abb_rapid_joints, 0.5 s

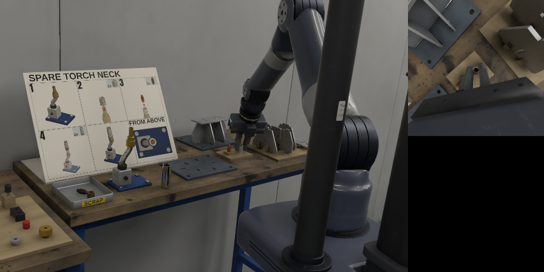R joints 11 54 76 0 27 0, 649 -117 29, 38 -7 -92, -20 -98 0, 16. Torso joints 542. Base. Camera -654 675 513, 86 -43 -29, -43 -90 8
MoveAbsJ [11.3,53.9,76.2,0.1,27.3,0.4], vmax, fine, tool0;
g_MoveTo 15.8;
Set_torso [542.2];
Set_base [0.0,0.0,0.0];

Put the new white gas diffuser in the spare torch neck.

MoveAbsJ [8.4,44.0,78.5,0.8,35.5,-1.3], vmax, fine, tool0;
g_MoveTo 10.9;
Set_base [-0.2,0.0,0.0];
